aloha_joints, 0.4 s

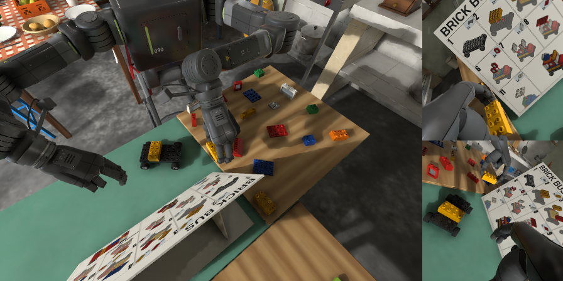R joints 90 68 -68 92 108 -74 -34, 510 -330 111, 0 0 -100, 54 84 0, 83, tips 15 -2 124, 24 96 126, 6 96 125, -10 40 66, -21 39 60. L joints 104 12 -86 88 60 -88 78, 564 -31 113, 0 0 -100, -100 -4 0, 57, tips 15 -10 124, 24 -82 125, 7 -82 125, -10 -43 56, -22 -42 51. Torso joints 206. Base. Camera 814 -164 592, -49 23 -84, 43 90 -1
[1.810, 0.207, -1.493, 1.544, 1.039, -1.540, 1.358, 0.59, 0.015, -0.010, 0.124, 0.024, -0.082, 0.125, 0.007, -0.082, 0.125, -0.010, -0.043, 0.056, -0.022, -0.042, 0.051, 1.570, 1.188, -1.182, 1.605, 1.887, -1.293, -0.600, 0.87, 0.015, -0.002, 0.124, 0.024, 0.096, 0.126, 0.006, 0.096, 0.125, -0.010, 0.040, 0.066, -0.021, 0.039, 0.060, 0.206, 0.000, 0.000, 0.000]

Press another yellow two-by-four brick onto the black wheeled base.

[1.768, 0.115, -1.507, 1.650, 1.040, -1.388, 1.216, 0.44, 0.019, -0.051, 0.114, 0.022, -0.061, 0.122, 0.006, -0.063, 0.120, -0.011, -0.043, 0.056, -0.021, -0.041, 0.052, 1.572, 1.188, -1.181, 1.606, 1.887, -1.295, -0.598, 0.87, 0.015, -0.002, 0.124, 0.024, 0.096, 0.126, 0.006, 0.095, 0.125, -0.010, 0.040, 0.066, -0.021, 0.039, 0.059, 0.205, 0.000, 0.000, 0.000]
